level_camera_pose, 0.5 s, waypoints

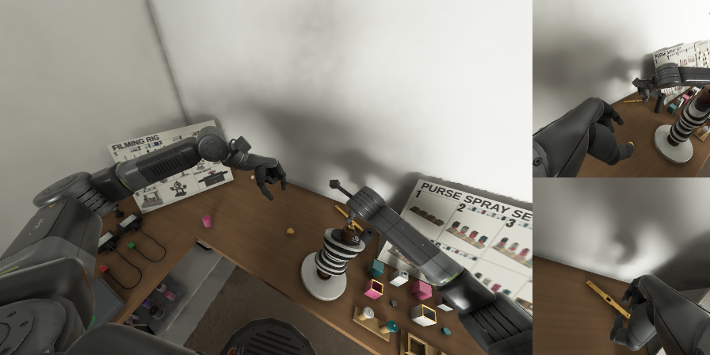R 317 568 380, -6 100 6, 77 1 64, 13, tips 17 27 106, 17 66 107, 6 44 74, -10 40 66, -21 39 59. L 27 386 349, 38 84 -39, -72 0 -69, 23, tips 15 -21 125, 15 -73 126, 6 -43 74, -10 -40 66, -21 -39 59. Base. Head 15 42. Camera 1397, -1 69 73, 100 1 0
R579642345494600506577501564013t500500500i500500500m500500500r500500500l500500500 L507596337538584461428500431023t500500500i500500500m500500500r500500500l500500500 B500500500 E500500

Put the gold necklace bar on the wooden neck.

R582649348500600500586500551014i499501501 Li500501500l501500500 E501500
